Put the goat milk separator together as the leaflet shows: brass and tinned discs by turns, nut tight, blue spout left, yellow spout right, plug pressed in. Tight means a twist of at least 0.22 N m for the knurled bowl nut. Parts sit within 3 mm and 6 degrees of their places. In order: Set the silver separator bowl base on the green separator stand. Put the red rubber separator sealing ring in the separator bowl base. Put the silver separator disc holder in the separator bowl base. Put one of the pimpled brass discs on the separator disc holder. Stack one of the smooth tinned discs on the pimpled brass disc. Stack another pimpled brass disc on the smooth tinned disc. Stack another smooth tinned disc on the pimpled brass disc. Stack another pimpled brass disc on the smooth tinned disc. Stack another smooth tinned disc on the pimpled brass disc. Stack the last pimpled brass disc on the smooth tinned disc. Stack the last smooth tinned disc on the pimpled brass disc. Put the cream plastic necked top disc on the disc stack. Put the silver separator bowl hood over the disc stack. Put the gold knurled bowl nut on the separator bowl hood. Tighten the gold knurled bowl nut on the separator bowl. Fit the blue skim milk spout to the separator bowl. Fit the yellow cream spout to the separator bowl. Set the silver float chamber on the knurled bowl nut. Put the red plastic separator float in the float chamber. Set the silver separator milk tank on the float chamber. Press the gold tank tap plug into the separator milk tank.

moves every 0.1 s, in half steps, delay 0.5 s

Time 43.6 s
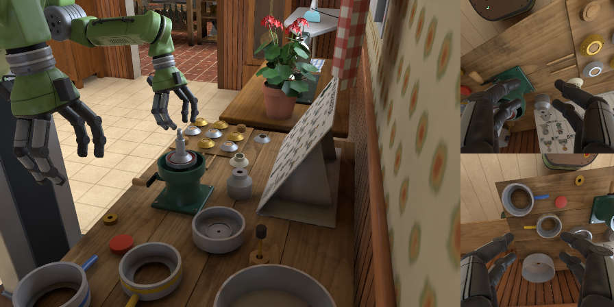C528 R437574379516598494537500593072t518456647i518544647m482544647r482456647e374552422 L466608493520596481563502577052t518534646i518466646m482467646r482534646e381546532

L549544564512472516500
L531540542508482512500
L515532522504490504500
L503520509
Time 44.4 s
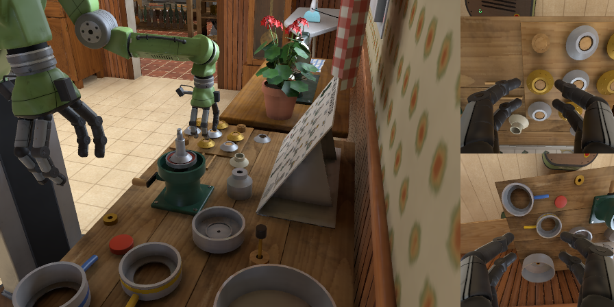C528 R438574379516598494537500593072t518456647i518544647m482544647r482456647e374552422 L482629520500600499528501596052t518534646i518466646m482467646r482534646e406549525

L499534501501500501500
L499534501
L499526501
L499514501
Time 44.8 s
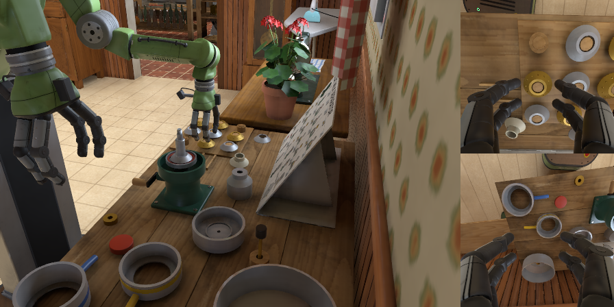C528 R437574379516598494537500593072t518456647i518544647m482544647r482456647e374552422 L481629520500600500528500596052t518534646i518466646m482467646r482534646e406550525

hold
hold
hold
Lt500498500i500503500m500502500r500497500
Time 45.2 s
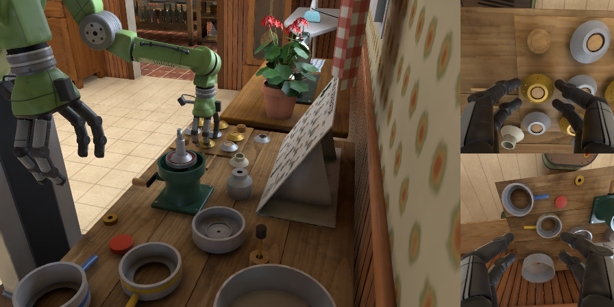C528 R438574379516598494537500593072t518456647i518544647m482544647r482456647e374552422 L482636520499600500528500596052t518534646i518466646m482467646r482534646e408550525

Lt500492500i500508500m500508500r500492500
Lt500489500i500512500m500511500r500488500
Lt500495500i500504500m500504500r500496500
Li500505498m500503499r500496498
Lt500498499i500507498m500505499r500495498
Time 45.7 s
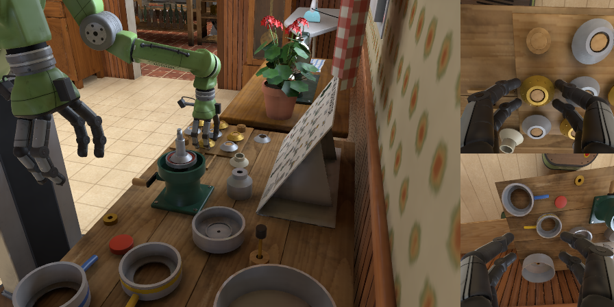C528 R437574379516598494537500593072t518456647i518544647m482544647r482456647e374552422 L482636521500600500528500596051t518534646i518467646m482467646r482533646e408550525

Lm500505499
L499496501t500494499i500508499m500507499r500493499
L497488500t500494499
L499464496t500496499i500506499m500504499
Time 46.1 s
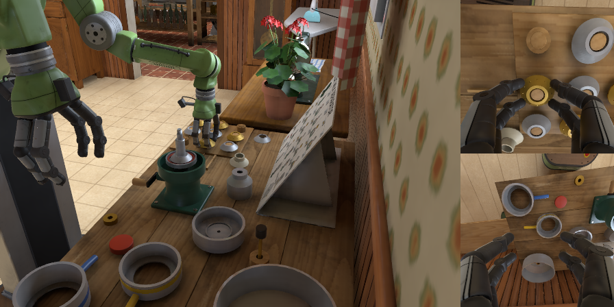C528 R437574379516598494537500593072t518456647i518544647m482544647r482456647e374552422 L482636521500600500528500596039t518527647i518473647m482473646r482527647e408550525

L496440490t500498500i500505499m500503500r500494499
L492422471
L489412450t500498499i500506498m500504499r500493498
L488408435t500497499i500507498m500506499r500492498e495488494
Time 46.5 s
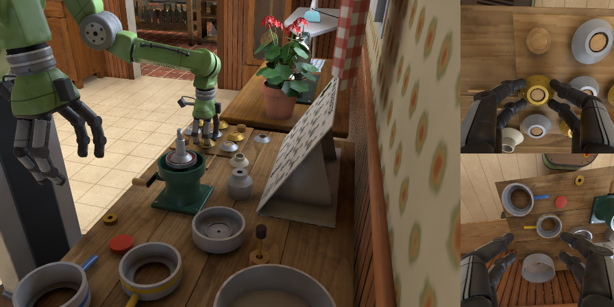C528 R438574379516598494537500593072t518456647i518544647m482544647r482456647e374552422 L482635520500600500528500596034t518525646i518475646m482476646r482526646e408550525

L488410429i500508498r500491498e502490493
L488412426
L488412423r500492498
L484418419
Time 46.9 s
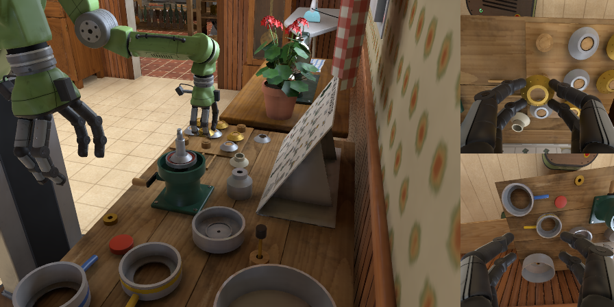C528 R437574379516598494537500593072t518456647i518544647m482544647r482456647e374552422 L480617513500600501528499596034t518525646i518475646m482476646r482526646e404548525

L484422413
L483434406
L482444399
L481464392
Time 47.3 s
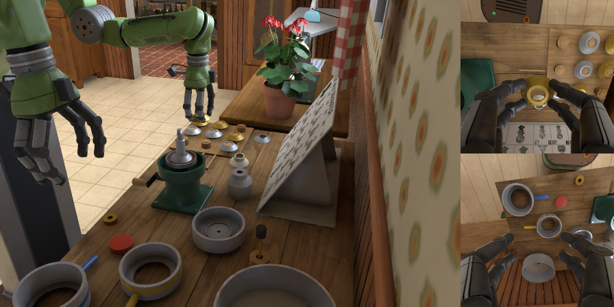C528 R438574379516598494537500593072t518456647i518544647m482544647r482456647e374552422 L478601499501600501528499596034t519525646i518475646m482476646r482525647e405545523

L481480389
L482490390
L482498399
L487510427
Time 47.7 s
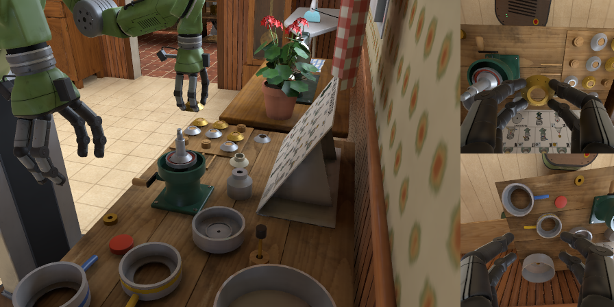C528 R437574379516598494537500593072t518456647i518544647m482544647r482456647e374552422 L475587479500600501528499596034t519525646i518475646m482476646r482526647e410539518

L491518459
L495514486
Lt500498500i500506498m500504499r500493498
L498500504t500499500i500505499m500503499r500495499
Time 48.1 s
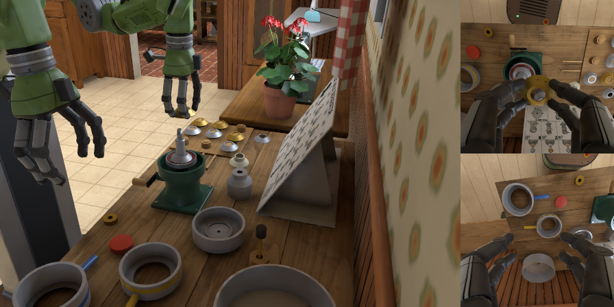C528 R437574378516598494537500593072t518456647i518544647m482544647r482456647e374552422 L472584456500600501528499596034t519525646i518475646m482476646r482526647e416535508

L499500501
L499504501
L500520500r501494498
L500542500500500500500
